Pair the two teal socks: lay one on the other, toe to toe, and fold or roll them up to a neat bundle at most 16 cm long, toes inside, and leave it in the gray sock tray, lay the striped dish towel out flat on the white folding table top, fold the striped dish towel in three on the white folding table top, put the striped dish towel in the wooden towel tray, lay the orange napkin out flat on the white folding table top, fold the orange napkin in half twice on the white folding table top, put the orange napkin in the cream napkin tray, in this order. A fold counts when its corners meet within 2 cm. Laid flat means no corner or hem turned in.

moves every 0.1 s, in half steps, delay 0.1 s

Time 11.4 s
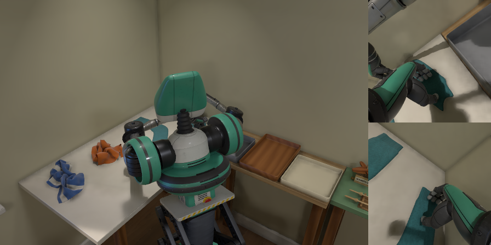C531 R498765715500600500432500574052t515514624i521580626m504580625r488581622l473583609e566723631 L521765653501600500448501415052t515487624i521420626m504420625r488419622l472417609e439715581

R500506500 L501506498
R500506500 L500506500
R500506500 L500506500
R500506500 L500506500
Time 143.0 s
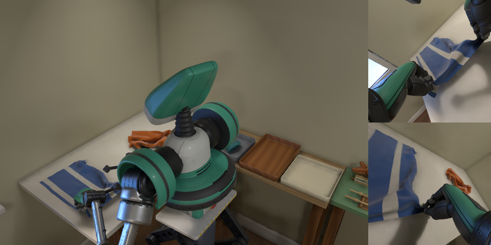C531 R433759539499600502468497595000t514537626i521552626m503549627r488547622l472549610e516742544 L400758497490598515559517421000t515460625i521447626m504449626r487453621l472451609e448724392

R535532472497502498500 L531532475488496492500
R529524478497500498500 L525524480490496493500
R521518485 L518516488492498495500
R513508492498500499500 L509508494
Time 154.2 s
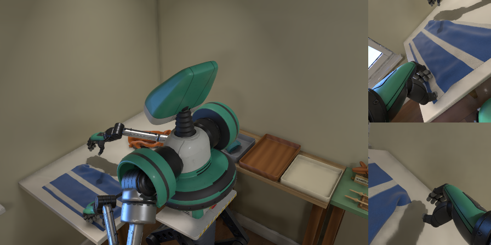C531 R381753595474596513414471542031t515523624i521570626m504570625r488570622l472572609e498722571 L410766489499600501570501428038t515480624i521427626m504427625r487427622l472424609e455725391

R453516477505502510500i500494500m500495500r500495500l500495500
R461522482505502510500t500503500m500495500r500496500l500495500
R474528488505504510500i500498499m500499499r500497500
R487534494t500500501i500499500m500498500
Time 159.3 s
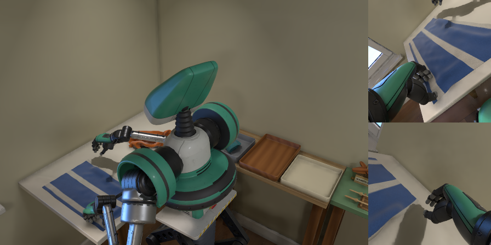C531 R389754595465593514413463533016t515531625i521562625m504563625r488563622l472565609e512726574 L410766489499600501570501428038t515480624i521427626m504427625r487427622l472424609e455725391

R535500497498498499500
R516502498
hold
hold
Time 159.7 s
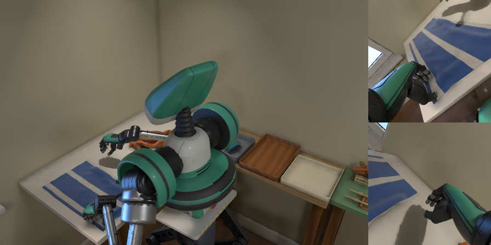C531 R397754595465593513413463532016t515531625i521562625m504563625r488563622l472565609e520726577 L410766489499600501570501428038t515480624i521427626m504427625r487427622l472424609e455725391

R498500484500502500500
R497500467500506500500
R495504452500510500500
R495508445500512500500
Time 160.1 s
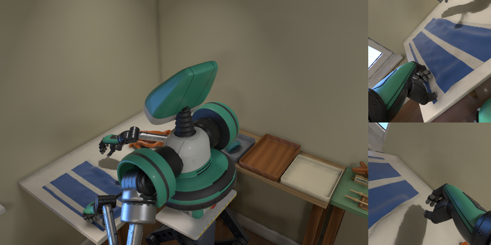C531 R397754591466593513413463534016t515531625i521562625m504563625r488563622l472565609e519727575 L410766489499600501570501428038t515480624i521427626m504427625r487427622l472424609e455725391

R495514445500512500500
R495518449502510501500
R494522458500508500500
R493524467500506500500
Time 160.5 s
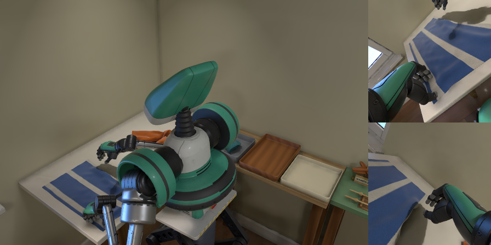C531 R396757580467593516417463541016t515531625i521562625m504563625r488563622l472565609e517733567 L410766489499600501570501428038t515480624i521427626m504427625r487427622l472424609e455725391

R494524477
R497520486
R499512494
hold
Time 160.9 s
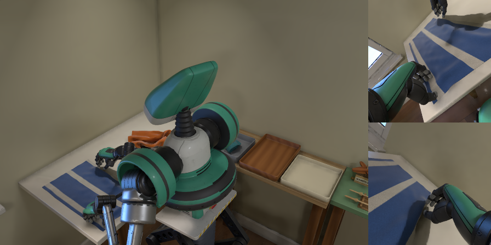C531 R395761574467593517418463543016t515531625i521562625m504563625r488563622l472565609e516736562 L410766489499600501570501428038t515480624i521427626m504427625r487427622l472424609e455725391

R500500500
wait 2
R498500496
R494502491
R493504488500502500500
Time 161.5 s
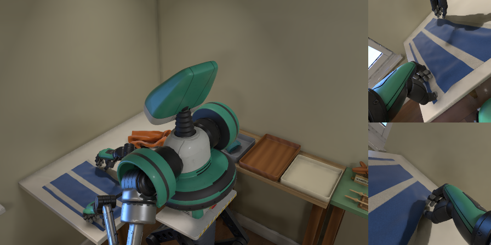C531 R394762574467593517418463543016t515531625i521562625m504563625r488563622l472565609e515736561 L410766489499600501570501428038t515480624i521427626m504427625r487427622l472424609e455725391

R492506490
R494508491
R494506491
R495508492
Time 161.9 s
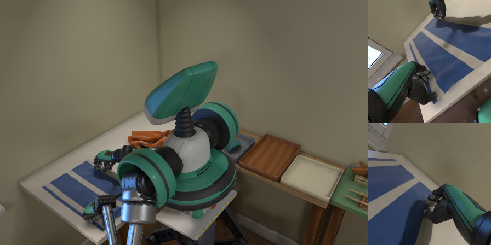C531 R393764572467593518418463544016t515531625i521562625m504563625r488563622l472565609e514736559 L410766489499600501570501428038t515480624i521427626m504427625r487427622l472424609e455725391

R495508492
R496506495
hold
hold
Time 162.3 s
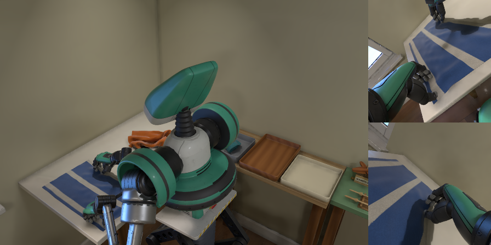C531 R392765570467593518418463544016t514531625i521562625m504563625r488563622l472565609e513737558 L410766489499600501570501428038t515480624i521427626m504427625r487427622l472424609e455725391

Rt501500500
hold
Rt501499500
hold
hold
R500502500
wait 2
R502500504
R505500508
R508502510
R508502510
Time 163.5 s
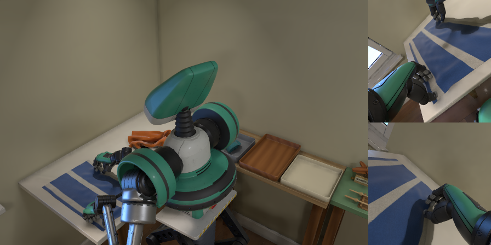C531 R392765571467593518418463544016t516531624i521562625m504563625r488563622l472565609e513737558 L410766489499600501570501428038t515480624i521427626m504427625r487427622l472424609e455725391

R508502510t499498500
R507500512
R506500509
R504500505t498497500
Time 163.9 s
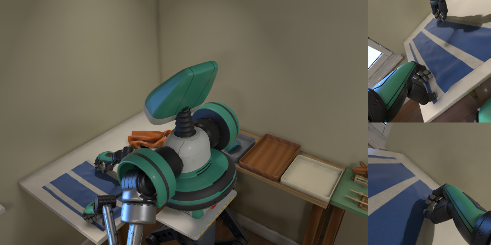C531 R394765573467593518418463544016t516532624i521562625m504563625r488563622l472565609e515736560 L410766489499600501570501428038t515480624i521427626m504427625r487427622l472424609e455725391

Rt498497501
hold
hold
R499488502 L492488509
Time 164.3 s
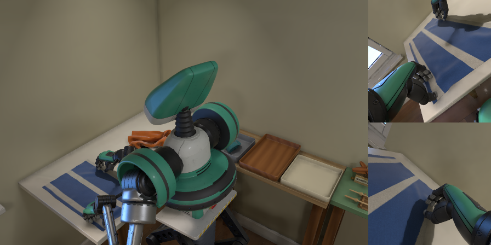C531 R394765574467593518418463544016t515531624i521562625m504563625r488563622l472565609e516736560 L410766489499600501570501428038t515480624i521427626m504427625r487427622l472424609e455725391

R499472502 L480474516
R499462502500498500500t500499500 L468466524501500498500
R499462502499498497500t501501500 L457462529
R497468508497500493500 L450462532503500502500
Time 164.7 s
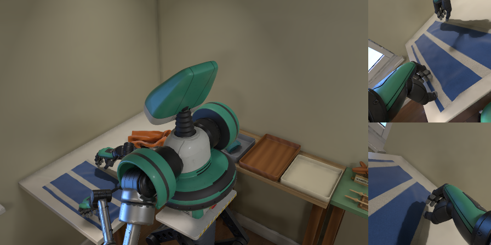C531 R394760574467593517418463543018t514529625i521562625m504563625r488563622l472565609e515736561 L404761493500600501570501428038t515480624i521427626m504427625r487427622l472424609e450727395

R493472515497500493500t501502500 L449466531504502505500
R490476522497500493500 L447468530504502505500
R488480530495500492500 L445470529505502503500
R487482539494500494500 L441472528505502503500
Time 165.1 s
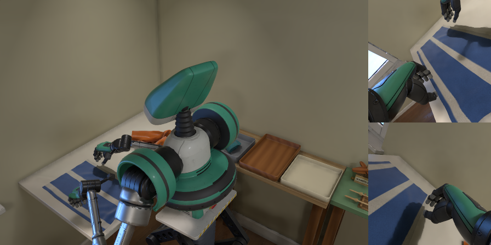C531 R393754579473595515416469544016t515531625i521562625m504563625r488563622l472565609e510732565 L391753500497600504569505427038t515480624i521427626m504427625r487427622l472424609e438730405

R486486543496500495500 L439474527504502505500
R485490545497500493500 L442478524504502505500
R485492545497500493500 L445482522505502503500
R488494537498500496500 L456488517505500503500
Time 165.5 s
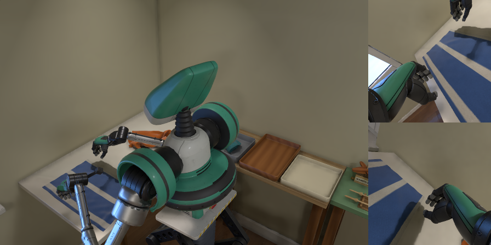C531 R390752587477597512415474545016t515531625i521562625m504563625r488563622l472565609e506729568 L380749505495600506567508426038t515480624i521427626m504427625r487427622l472424609e432730410

R493498526 L469492511
R497498515 L485496505
R500498504500500500500
R500498500
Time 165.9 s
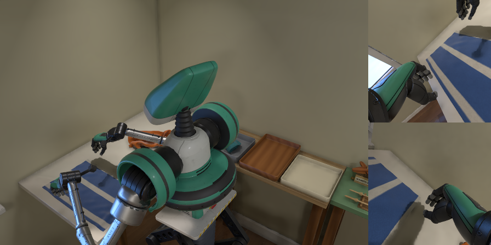C531 R388751592478597511414475545016t515531625i521562625m504563625r488563622l472565609e504726570 L374747507494599508567510427038t515480624i521427626m504427625r487427622l472424609e428730414

hold
Rt500497500i500503500m500502500r500502500l500502500 L498500503t500497500i500503500m500503500r500502500l500503500
R497500501499502497500t500492500i500508500m500508500r500508500l500508500 L484500518t500495500m500501500
R490500501498502496500 L465500535t500498500m500502500r500502500
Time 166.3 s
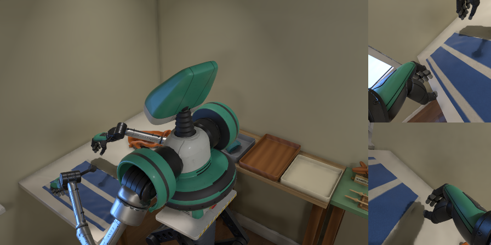C531 R388751592479597511414476545019t515530625i521564625m504564625r488564622l472566609e504726570 L374747508493599508567510427035t515479624i521428626m504428625r487428622l472425609e428730414

R483502501496502495500r500505500 L448502550498496499500t500499500
R480504501495504492500 L436506561498494499500
R477504502497506493500 L435508563498496499500
R478506500497506493500 L439510561498496499500
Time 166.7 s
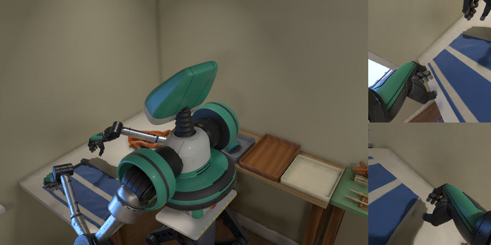C531 R385752592483598509414481548032t515524625i521570625m504571625r488571622l472573609e499724569 L362748519495600507569509428032t515477624i521430626m504429625r487429622l472427609e421730427

R478508500497504493500 L444512557500494500500
R477508499495504492500 L446514553500494500500
R477510499495504492500 L448516550498494499500
R477512499497504493500 L451518549498494499500
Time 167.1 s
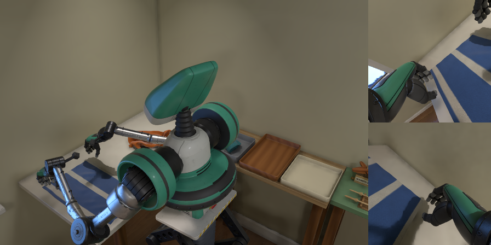C531 R379754592490599506415488552032t515523625i521570625m504571625r488571622l472573609e489718566 L348752533497600505572506431032t515477624i521430626m504429625r487429622l472427609e414725446

R477516499497504493500 L455524547497494501500
R475520498495504492500 L460528543498496499500
R475532498494504491500 L464538537498496499500
R477542499494504491500e456456483 L469548530497496498500
